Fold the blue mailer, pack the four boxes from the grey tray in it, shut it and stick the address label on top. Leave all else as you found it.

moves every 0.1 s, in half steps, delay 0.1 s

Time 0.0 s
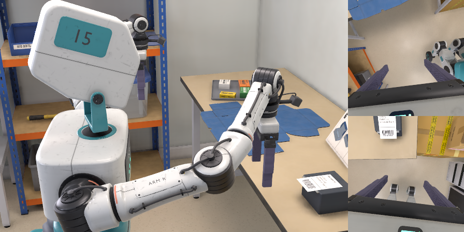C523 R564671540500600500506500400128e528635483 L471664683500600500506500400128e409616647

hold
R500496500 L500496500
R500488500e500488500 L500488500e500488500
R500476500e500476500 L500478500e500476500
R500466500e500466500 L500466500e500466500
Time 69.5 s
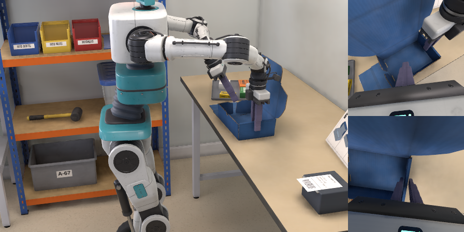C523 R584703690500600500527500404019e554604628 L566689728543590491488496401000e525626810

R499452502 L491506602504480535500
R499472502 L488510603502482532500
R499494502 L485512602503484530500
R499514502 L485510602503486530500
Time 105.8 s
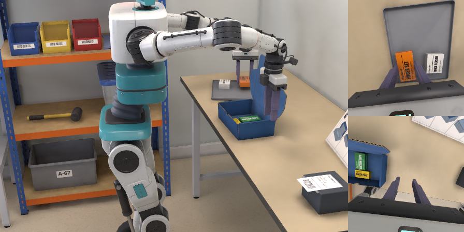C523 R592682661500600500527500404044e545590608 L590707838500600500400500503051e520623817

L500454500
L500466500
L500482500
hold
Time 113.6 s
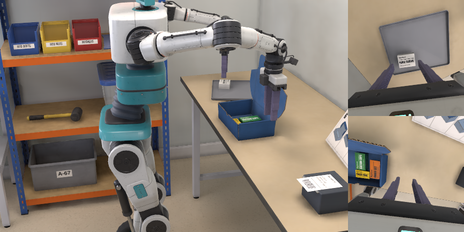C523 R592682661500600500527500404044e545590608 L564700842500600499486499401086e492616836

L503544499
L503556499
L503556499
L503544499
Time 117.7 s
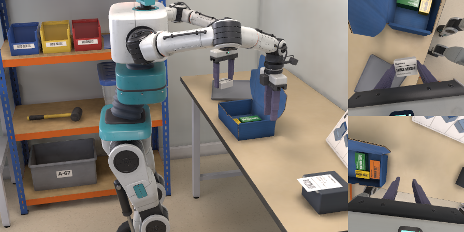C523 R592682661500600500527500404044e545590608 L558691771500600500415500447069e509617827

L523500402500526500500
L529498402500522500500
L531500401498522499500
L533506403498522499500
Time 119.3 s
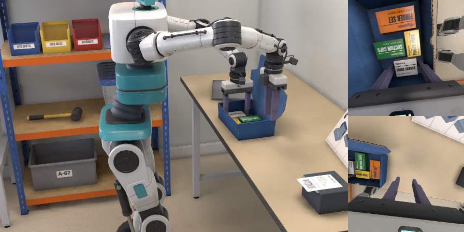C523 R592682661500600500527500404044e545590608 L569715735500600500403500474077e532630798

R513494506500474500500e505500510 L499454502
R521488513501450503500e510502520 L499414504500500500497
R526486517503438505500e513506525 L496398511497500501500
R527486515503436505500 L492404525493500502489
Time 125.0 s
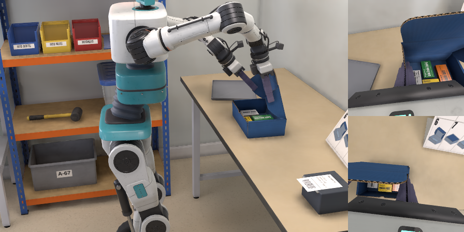C523 R598680695530595504509501400002e550583631 L591686748568572513521497402002e523631811

R492524499504506468500e505520491 L506528502503502470500
R488528498505504466500e509534497 L503530505505502466500
R490528499505504466500e514552496 L503530505505502466500
R494526500505504472500e513552498 L503526505503502471500
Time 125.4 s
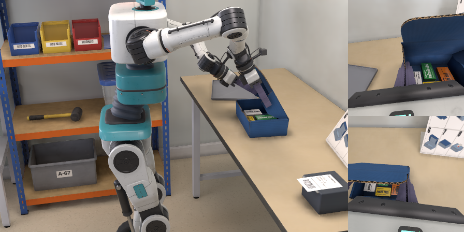C523 R596685696553584506505504400002e551587629 L592691748584552513519494402002e519638811

R497518501504502480500 L501520503502500480500
R499510502 L501512503
R499504502500500500500
L501506503499500502500
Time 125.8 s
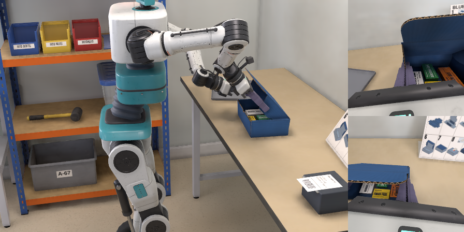C523 R595688696567574507504506400002e553595630 L592694749592537513517493402002e517644810

hold
hold
R499502502499500502516
hold
hold
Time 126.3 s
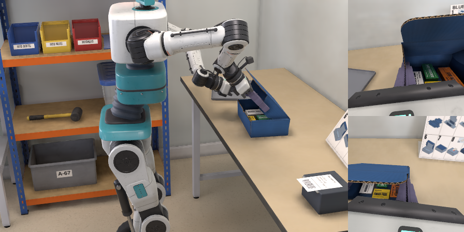C523 R595689696567574507504505400002e553595630 L592694749592537513517493402002e517644810

hold
R496504499
R463518490498498499500
R434528477496494501503e500530485
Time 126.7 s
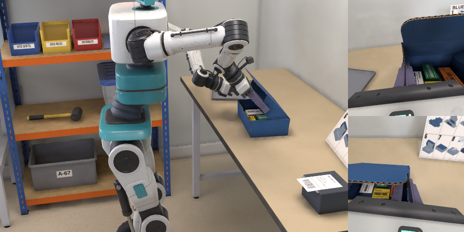C523 R593689696567574507504505400018e553597630 L592694749592537513516493402002e517644810

R455506450491488503500e488520438
R491476428487480507504e468492395
R514444443480464510500e456456400
R519422474470450516503e457432432
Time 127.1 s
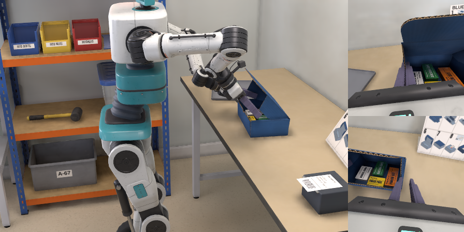C523 R586690686564576508514499401025e550598617 L592694749592537513516493402002e517644810

R520412490467446517500e458416461
R521414494469444518506
R522424505470442516500
R520434523472440514513
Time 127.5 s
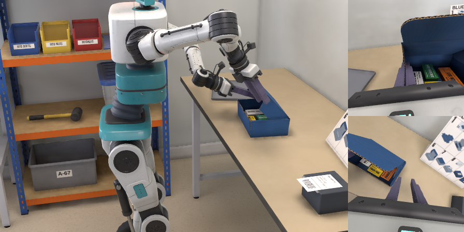C523 R590669682548586513556481420034e540579607 L592694749592537513517493402002e517644810

R518452548479438514500
R521466567486436512513
R520476576488436511500
R519478579488436511512
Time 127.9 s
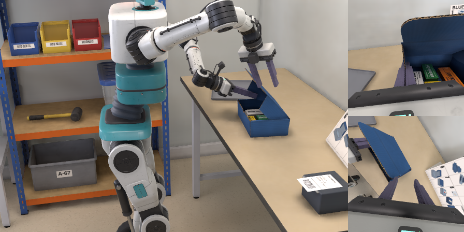C523 R594660691534592518585478452060e542577613 L592694749592537513517493402002e517644810

R523478581488436511500
R521480586489438509503e533522594
R510496595494456506500e525518600
R497512602497476503500e515518597
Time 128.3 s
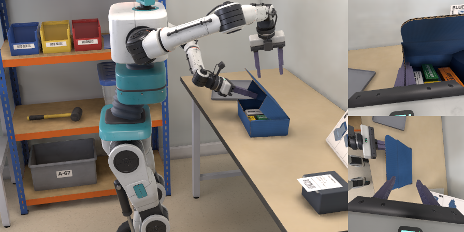C523 R599655712514597522599485503075e551583636 L592694749592537513517493402002e517644810

R487522601498490499500e507518590
R479526592e501514578
R472528554501500496500
R466532514502500494500
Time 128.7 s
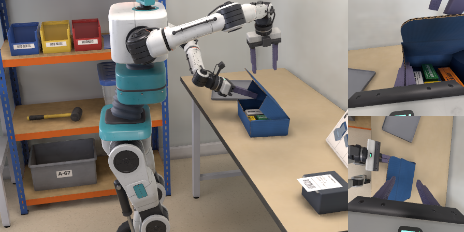C523 R595660732511597521598486511075e552586652 L592694749592537513516493402002e517644810

R471538493502502492500
R475546492501500492495
R485552493500500487500
R494556494501500484488e501500498
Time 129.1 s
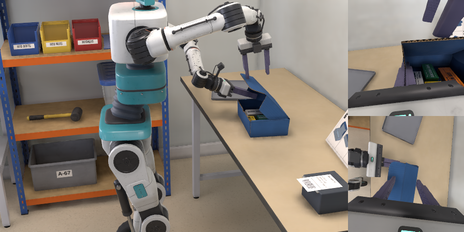C523 R589667733518596523597479510074e552586648 L592695749593535513516493402002e517645810

R504546495502500482500e497492501
R509534497499500483506
R503514497497500497500
R497496497497498510513
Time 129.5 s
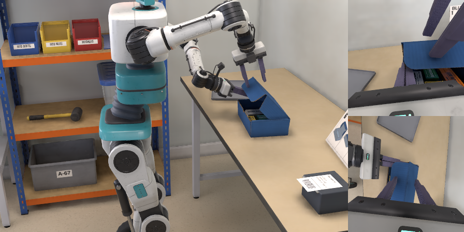C523 R589674733529593524594468509062e551584649 L592695749593535513516493402002e517645810

R499484497497500516500
R499484497499500516500
R503488499
R504496499499500502500
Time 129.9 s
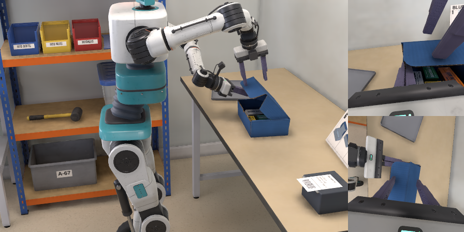C523 R588671732519596523597479510075e552586648 L592694749592537513517494402002e517644810

hold
R502502501
L500504500499500502516
hold
hold
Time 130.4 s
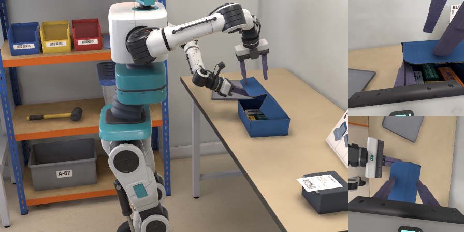C523 R588671732518596522597479510075e552586649 L592694749592537513516494402002e517644810

hold
hold
hold
L496500501499500502500
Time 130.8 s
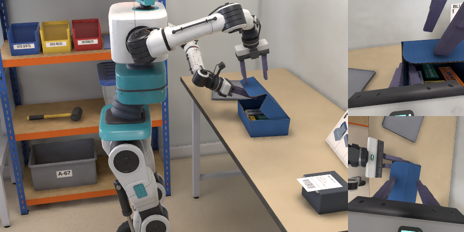C523 R588671732518596522597479510075e552586649 L592695749592537513517494402018e517644810

L467498498500502506500
L438496497500504513496
L427498504502504513500e482492524
L439500514499504510489e479488527
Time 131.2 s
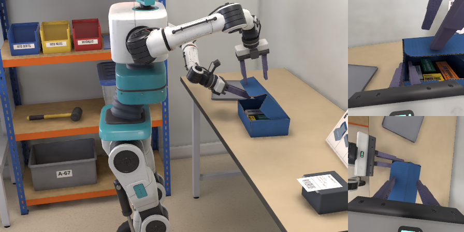C523 R588671732518596522597479510075e552586649 L581694749589544511515495401018e514643814

L481500526489504503500
L525502533479502493495
L553508525475502488500
L558514510473504487500
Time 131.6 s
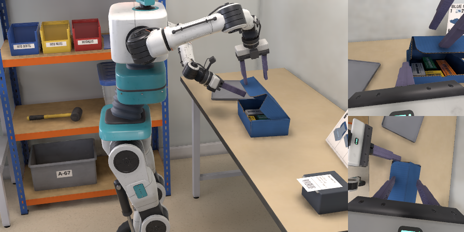C523 R588671732518596522597479510075e552586648 L582695754590543505513484402000e508640820

L537516501482504492500
L513518500e501502498
L501514498
R500504500501500498493 L501514498
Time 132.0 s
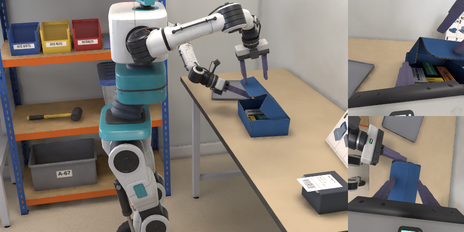C523 R588671732518596522597479510075e552586649 L588697755592538498510473404000e506641822

R500518500501500492500
R498532499502500486487 L500514500
R500538500503500484500e496490505
R500538500500500485496
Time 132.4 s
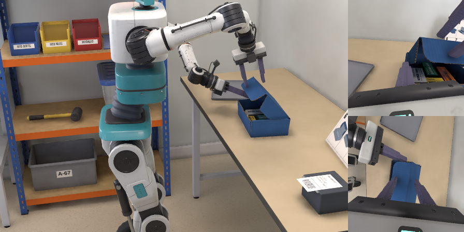C523 R587676732526593524595471510062e552585648 L588697755593537498509473404000e506641821

R500538500500500487500
R500540500502500488500
R500540500501500490500
R500538500501500490500
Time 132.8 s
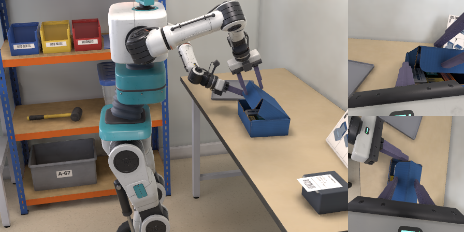C523 R586683732534591525592463510058e552586651 L588697755593537498509473404000e506641821

R502532501501500492500
R504524501500500494503
hold
R504506499
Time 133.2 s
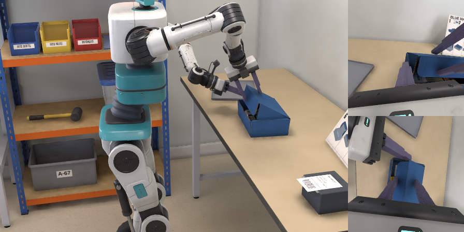C523 R586688732538589525591459510062e552587653 L588697755593537498509473404000e506641821

R504502499499500497495
hold
hold
R506502500500502500500
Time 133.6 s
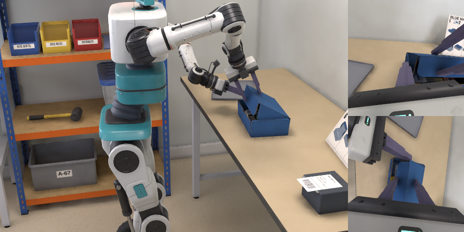C523 R586688732539589525590458510057e552587653 L588697755593537498509473404000e506641821

hold
hold
R498518499500500487500e501510509
R489530501502500480509e505526510
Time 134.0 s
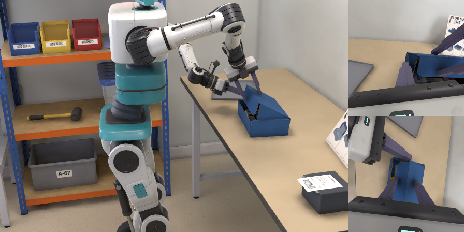C523 R586688732540588525590457509057e552587653 L588697755593537498509473404000e506641821

R483528501502500494500e506522502
R481518500498500512520e503510497
R482514498497500524500e502506492
R482516498497500530527e504510489
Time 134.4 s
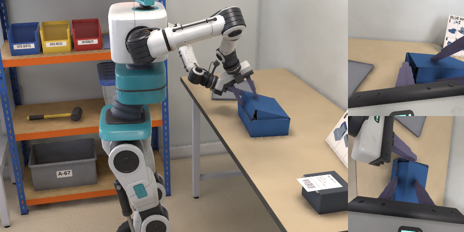C523 R582693732540588525589456510063e553591654 L588697755593537498509473404000e506641821

R484526499498500527500e506522494
R484538499500500521500e507532498 L500508500502500507514
R487538500500500515500 L499486504502500513507
R492526499 L500464506504502522510
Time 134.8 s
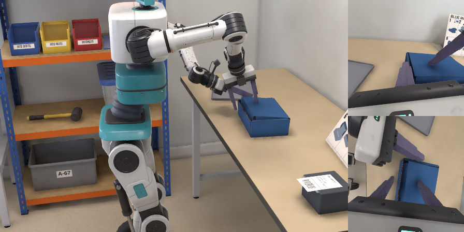C523 R579700731524594524596473510084e554596652 L588697755591542498510474404000e506639822

R496514501 L507458498506504529500
R497510501 L509472490507504538514e536438499
R497508501 L512484487508506542500e543438489
R497498497500500500486 L514488488508506542506e543442484
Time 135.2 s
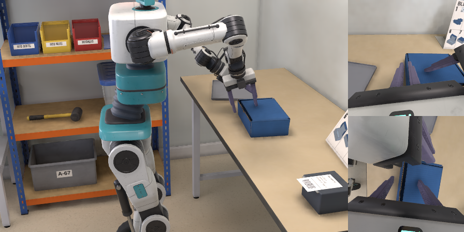C523 R578701732523594523596474510084e554597653 L590690754577564498513482403016e512627823

R491462482 L511490487505506544500e543448476
R492428464501498496483 L511490487505504544506e543454472
R512440435502496486500 L512488487506504542500e546454462
R533474410505494478480 L514488488508504542506e545464458
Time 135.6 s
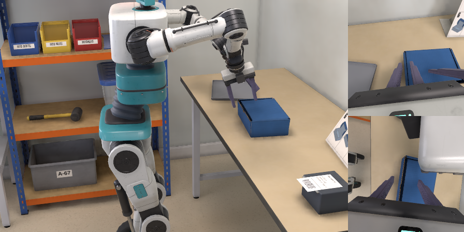C523 R578691723528593525594468511068e553588644 L593687751553585499513490401028e522616817

R542490400506494475500e491504390 L514488488507506544500e545472449
R542492400506494475500e487532376 L512490487506506542503e545476445
R541492404506494475500e477544373 L509490490504504533500
R543492404504494474495e465546378 L504492493503502524500
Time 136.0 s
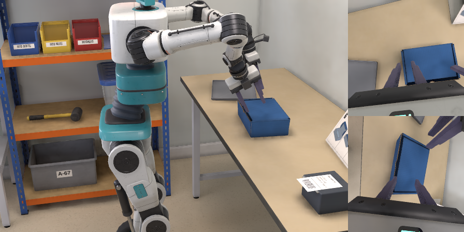C523 R587689702544584531586450513064e549592617 L596684749526597501511498401037e531611806

R543494403504494474500e451550377
R541496398504494474497e437550381 L500500500501500503500
R532496393505494477500e425540392
R524500392504494480500e412542399 L500502500500500500500
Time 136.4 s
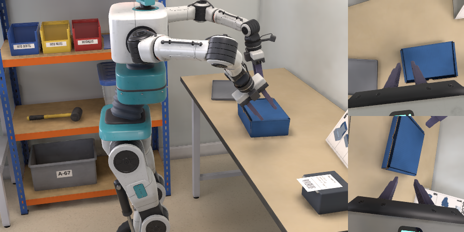C523 R596687679557573536574435515056e536602592 L596684748521598502511500401037e533610803

R517502392504496480500
R515500392504496480495
R512498395504496482500 L500498500
R512500397504496482497
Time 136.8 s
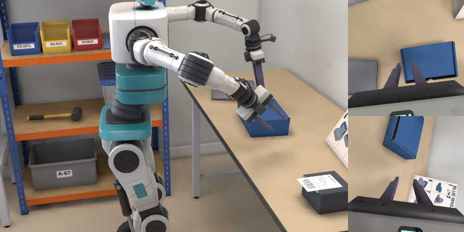C523 R599687656566564541563424516051e515609575 L596684748521598502511500401037e533610803

R512502397504496482500
R510500401505496483497
R506500428504498489500
R500500460500500494500
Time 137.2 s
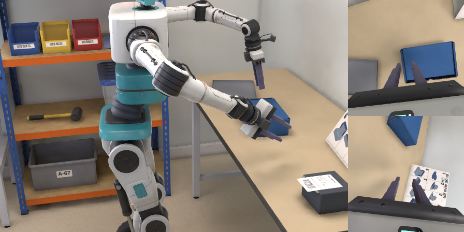C523 R601688635571554544554417515045e500612569 L596684748521598502511500401037e533610803

R501498477501500496500
R501500477501500496500
R502500475501500496500
R498500479501498496500
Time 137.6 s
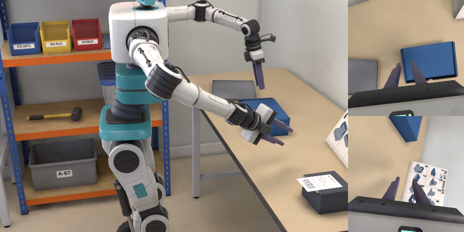C523 R601687630573552545551415515045e497613568 L596684748521598502511500401037e533610803

R500500479501498496500
R501500477501500496500
R500500475501500496497e484506499
R498500466502500494507e484502499
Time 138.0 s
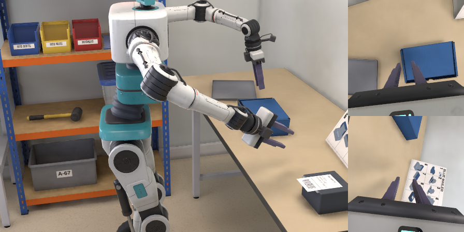C523 R601687626573550546549414515045e494614567 L596684748521598502511500401037e533610803

R497500455501498492500e486496498
R500498446501498490500e488492498
R499498445503498490496e490496499
R497498430502496488500
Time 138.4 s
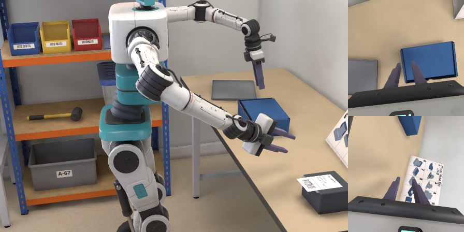C523 R601687614576544548543411514042e491613567 L596684748521598502511500401037e533611803

R495500408503496484493
R491500395504496482500
R490502392504496482490
R488504393503496484500
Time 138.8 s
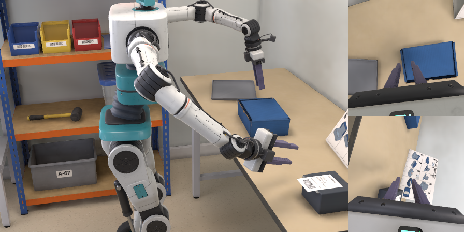C523 R599687592579533551531406513041e491614567 L596684748521598502511500401037e533611803

R483504394503496484488e520538509
R485504403505496485500e515562511
R486510412504498487500
R489516421502500488500
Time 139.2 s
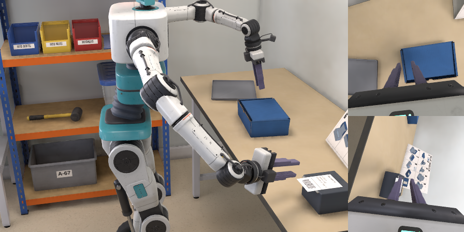C523 R596688571580523555520403511029e495626569 L596684748521598502511500401037e533610803

R497526449501500490500
R503536476
R506524494501500498500
R504508499
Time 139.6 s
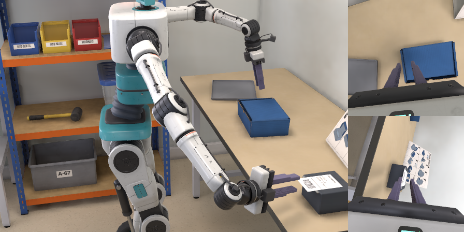C523 R595694564581519555515402510029e503640576 L596684748521598502511500401037e533610803

hold
hold
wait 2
R501498498
R503498499
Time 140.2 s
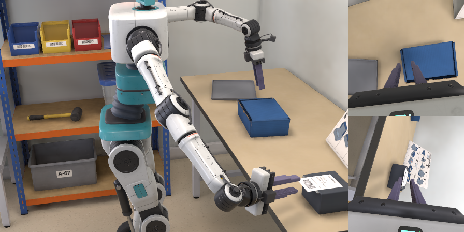C523 R596694564581519555515402511029e503640577 L596684748521598502511500401037e533610803

hold
hold
R502502501
R514508509
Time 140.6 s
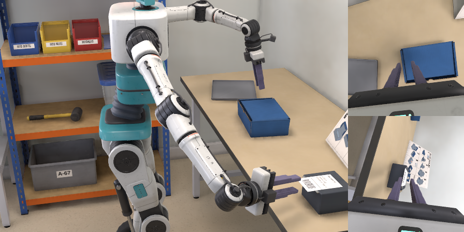C523 R596694564581519555515402511029e503640577 L596684748521598502511500401037e533610803

R527514519
R533514523
R533512521
R526510517
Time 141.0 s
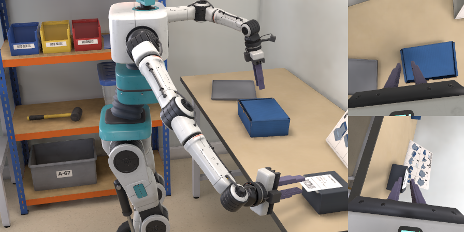C523 R601696567581519555515402511029e508643580 L596684748521598502511500401037e533610803

R519508514
R510502507
hold
hold
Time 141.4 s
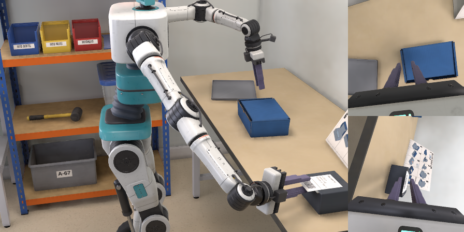C523 R605698570581519555515402511029e511645583 L596684748521598502511500401037e533610803

R500502500500498500471
hold
hold
R500498500500500500500
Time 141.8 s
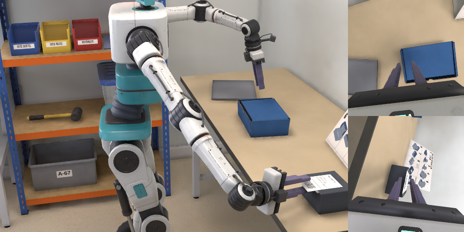C523 R605698570581519556515402511021e513647585 L596684748521598502511500401037e533610803

hold
R499504497
R497502497e494494494
R492490491e468472467
